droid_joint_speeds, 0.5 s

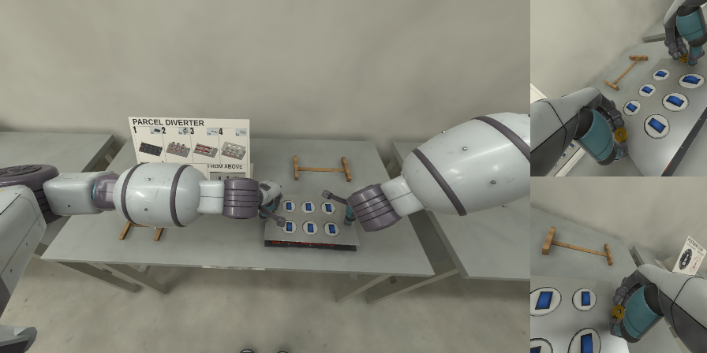R joints -53 139 25 137 -145 74 -34, 483 -267 70, 0 -1 -100, 82 -58 0, 33, tips 21 31 153, 34 85 154, 9 84 154. L joints 75 43 -91 132 26 -76 74, 487 8 70, -1 -1 -100, -93 36 1, 33, tips 21 -32 153, 34 -85 154, 9 -85 154. Torso joints 538. Base. Head 3 50. Camera 144 5 662, 64 3 -77, 4 -100 0

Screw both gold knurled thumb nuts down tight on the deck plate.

[0.05, -0.16, -0.09, 0.02, -0.33, -0.23, -0.43, 0.81, 0.002, 0.008, 0.000, 0.000, -0.009, 0.000, 0.000, -0.004, 0.000, -0.10, -0.13, 0.06, -0.01, -0.09, -0.44, 0.42, 0.93, 0.001, -0.012, -0.002, -0.001, 0.016, -0.001, 0.000, 0.016, -0.002, 0.001, 0.000, 0.000, 0.000, 0.00, 0.00]
